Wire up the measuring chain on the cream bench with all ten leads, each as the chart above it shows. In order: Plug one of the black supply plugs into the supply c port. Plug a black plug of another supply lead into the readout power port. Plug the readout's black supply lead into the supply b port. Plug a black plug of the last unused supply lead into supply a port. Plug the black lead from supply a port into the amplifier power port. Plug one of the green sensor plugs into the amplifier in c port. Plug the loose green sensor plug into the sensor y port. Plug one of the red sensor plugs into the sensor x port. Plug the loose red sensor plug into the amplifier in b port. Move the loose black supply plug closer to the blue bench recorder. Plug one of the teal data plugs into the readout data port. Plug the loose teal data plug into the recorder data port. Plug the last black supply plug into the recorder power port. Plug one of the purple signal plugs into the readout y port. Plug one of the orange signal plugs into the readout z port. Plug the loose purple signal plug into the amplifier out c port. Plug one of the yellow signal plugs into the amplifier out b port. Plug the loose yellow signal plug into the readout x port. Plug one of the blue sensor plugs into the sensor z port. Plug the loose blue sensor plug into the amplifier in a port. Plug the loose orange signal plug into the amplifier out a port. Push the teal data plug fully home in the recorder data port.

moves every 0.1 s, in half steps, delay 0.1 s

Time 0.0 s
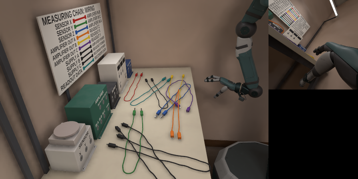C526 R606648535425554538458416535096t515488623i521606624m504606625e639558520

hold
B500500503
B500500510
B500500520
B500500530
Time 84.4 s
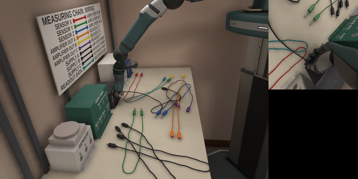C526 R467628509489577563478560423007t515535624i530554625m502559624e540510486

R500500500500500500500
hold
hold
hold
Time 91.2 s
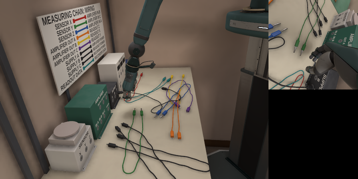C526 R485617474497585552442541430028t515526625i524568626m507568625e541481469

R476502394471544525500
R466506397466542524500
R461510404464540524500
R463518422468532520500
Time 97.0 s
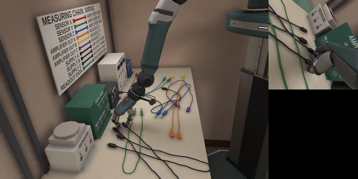C526 R475637444491598518409499459024t516529624i524571625m506564625e539504455

Ri500495500m500495500
Rt499503500i500494500m500495500
Rt499501500i499494500m500497500
Rt500499500i499494500m500500499
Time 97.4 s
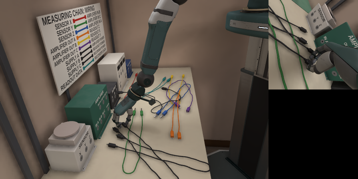C526 R475637444491598518409499459017t515531624i524568626m506559626e539504455

Rt500499500i500493500
Ri500493500
Ri500492499
Ri500492499
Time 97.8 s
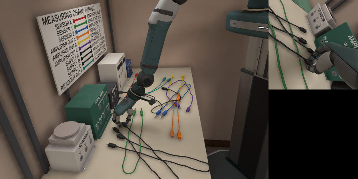C526 R475637444491598518409499459016t515530625i524562626m506560625e539504456

Ri500492499
Ri500494500
Rt500503499i499498499
Rt502519494i498493496m500493497
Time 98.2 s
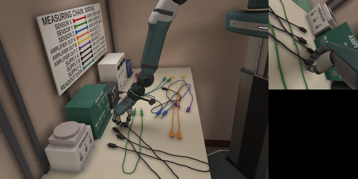C526 R475637444491598518409499459013t515530625i524555626m506560625e539504456

Rt504531487i496486493m499487494
Rt505537482i496481491m499483491
Rt504535483
Ri498480491m498486493
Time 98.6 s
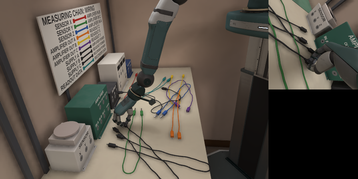C526 R475637444491598518409500459008t515534624i519556625m508557623e539504456

Ri501480491
Rt505535483
Rt507535483i494484493
R502502502
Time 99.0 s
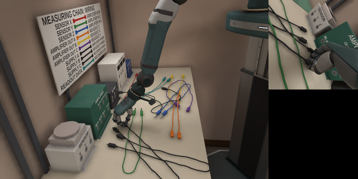C526 R475637444491598518409500459007t512533624i524554625m505557624e539504456

R500486504i496483492
R501464508502498500500t508535483i499480491
R508438519508494497500t506529487i502481491m501489494
R516422534513490494500t504526489i504482492m501493496
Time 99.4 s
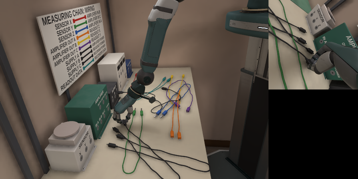C526 R476632445491598520409501458007t515534624i517557625m505556624e539496456

R522412554519486492500i499483493m500492496
R528408573523480489500t503530487i494486494m499488494
R532414587527476487500t505533484i496483492m499486493
R533426597528474485500t505534483i496481491m499485492
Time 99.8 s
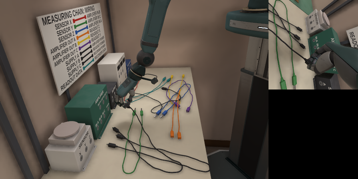C526 R480615456493595531414510449008t515534624i523556625m506558624e542480461

R530448609530470481500
R528470622530468479500
R524490628528468477500
R519506633525466475500i493484492
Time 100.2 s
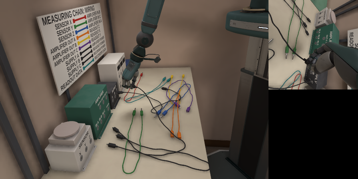C526 R488603483496585552432536436007t515534624i527554625m509558624e546467476

R509524630521466475500
R500538623518468478500t506534483i495482491
R491552616512470479500i500478490
R484560606510472481500
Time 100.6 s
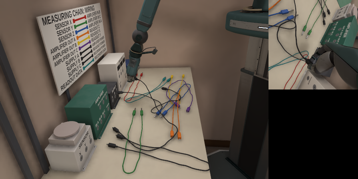C526 R489609509495578563458555428008t515534623i521556625m508557624e545478489

R478562589506476485500
R473558567505482489500
R469552544504488496500
R466546524502494498500
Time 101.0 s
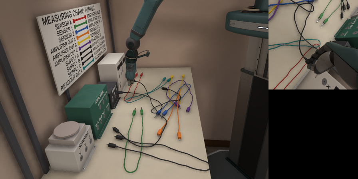C526 R483622527493576565476562425008t515534623i521556626m508557624e543497497

R469538512
R476528505500498502500
R486516502
Rt504528488i499481492m497488495
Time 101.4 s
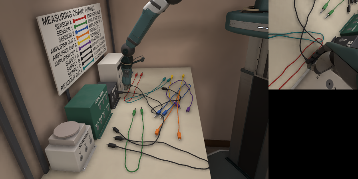C526 R477629529492576565478562425008t515534623i521556626m508557624e543508497

Rt503523491i500484493m497490496
Rm498491496
hold
Rt502525490i497487494
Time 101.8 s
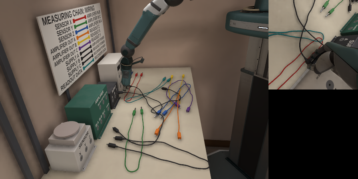C526 R477629529492575565478562425008t515533624i524556625m506557624e543508497

hold
hold
hold
R492500501500496496500
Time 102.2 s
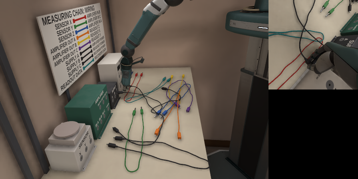C526 R477629529492575565478562425008t515534624i523556625m506557624e543508497

R484498504499492494500
R482500504499490494500
R484498504500492496500
R488498501500494498500
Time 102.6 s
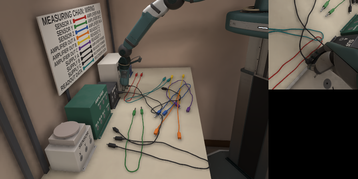C526 R474629530491576564484563424008t515534623i523556625m506557624e543514497

R488498501
R488500503500500500500
R488500503
R488500503t503525490i498484494
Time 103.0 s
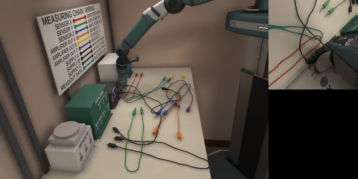C526 R472629530491576564486563424008t515534624i523557625m506557624e543517496

R486498504t503529488i497482493m499489495
R483498506t503532485i496481491m499487493
R481500506t503533484
R479498508t502533484i495480491
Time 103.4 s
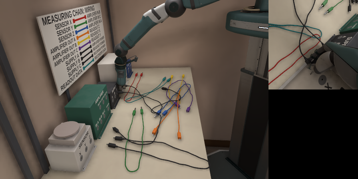C526 R470629530491576564486563423008t517534624i524557626m505557624e544522496

R477496509t503534483m500486492
R475496509
R479496508i490484493
R487496506
